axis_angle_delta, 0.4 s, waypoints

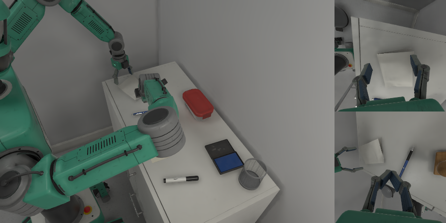R 531 26 928, 14 54 -83, -21 -80 -56, 0. L 544 262 874, 5 1 -100, 97 24 6, 88. Base. Camera 161 -704 1709, 38 56 -73, 83 -56 1

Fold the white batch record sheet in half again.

right position: 0.0 -0.1 0.0; rotation: 0.97 -0.22 0.03 0.1; gripper: 0.0
left position: 1.4 0.5 -1.6; rotation: 0.20 -0.90 -0.38 10.5; gripper: 11.0
base: 0.1 0.0 0.0
